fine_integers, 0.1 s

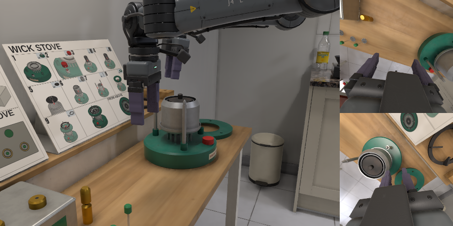R 353 -33 251, 7 13 -99, 86 -51 0, 32. L 241 290 212, 0 0 -100, 24 -97 0, 94. Base. Camera -135 834 400, 48 -83 -27, -87 -50 0
35289,-3281,25113,-26602,-15108,-1953,3183,24140,28971,21186,31165,3857,-27,9400,0,0,0

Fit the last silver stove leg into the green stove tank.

36365,-7791,25760,-27876,-13055,-1972,3183,24192,29018,21211,31172,3841,-15,9400,-7,15,1
